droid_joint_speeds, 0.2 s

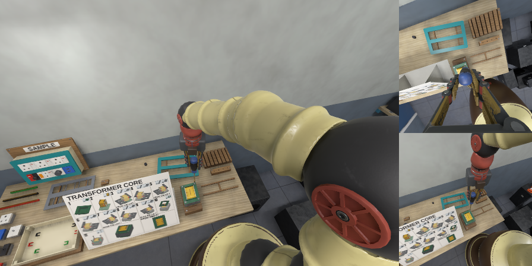R joints -16 -12 24 114 0 54 -150, 418 114 1066, 0 0 -100, -23 -97 0, 31. Torso joints 195. Base. Camera 51 175 1684, 64 -15 -75, -22 -97 0

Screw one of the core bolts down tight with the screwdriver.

[0.02, 0.03, 0.02, -0.01, 0.00, -0.04, -0.02, 0.81, 0.000, 0.000, 0.000, 0.00]
